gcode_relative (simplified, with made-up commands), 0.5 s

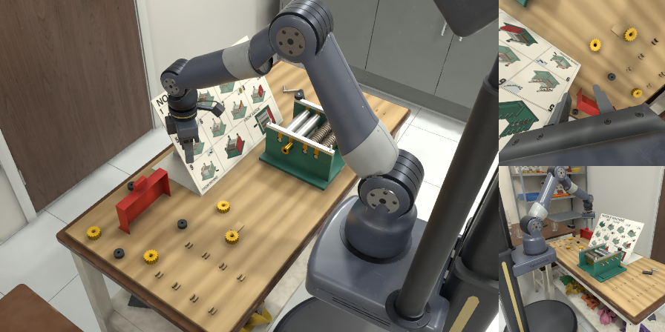R 564 21 933, 0 0 -100, -71 71 0, 44. Base. Camera -32 781 1791, 35 -64 -69, -87 -49 1

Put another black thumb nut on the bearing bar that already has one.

G91 G1 X-0.2 Y-0.5 Z0.1
M100 (base) 4.7 37.7 0.1
